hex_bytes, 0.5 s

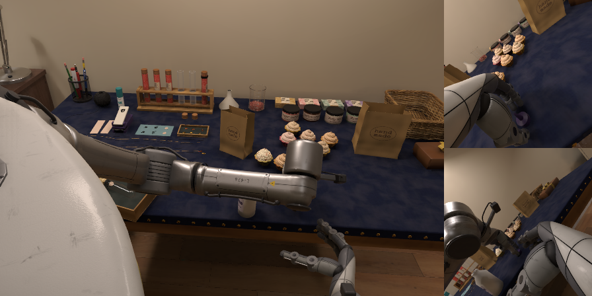R 191 558 498, -63 11 77, 78 0 63, 104, tips 9 -10 133, 25 112 135, 6 113 135, -11 113 131. L 212 605 683, 0 100 1, -15 1 -99, 43, tips 14 -21 134, 26 -80 136, 7 -80 136, -11 -44 72. Camera 631, 1 55 84, 100 -2 0

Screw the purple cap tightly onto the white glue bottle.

8008008008008008000008008008008008008008008008008008008007F87EC8708417EB803953800800800800800800800800800800800800
